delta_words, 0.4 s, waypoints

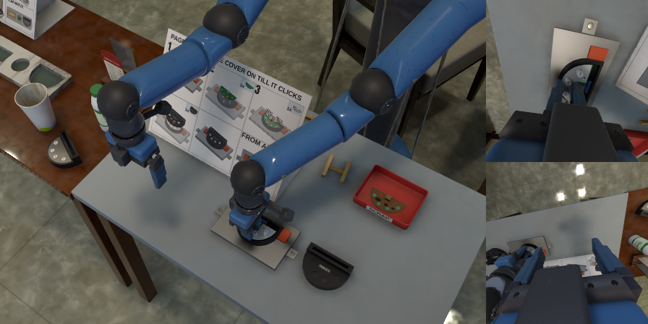R -246 955 635, 0 100 0, -82 0 57, 94. L -16 1146 587, 0 100 0, 57 0 82, 20. Camera 1995, -2 83 56, 100 3 0

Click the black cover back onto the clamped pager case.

L right 19 up 20 near 7 open 16
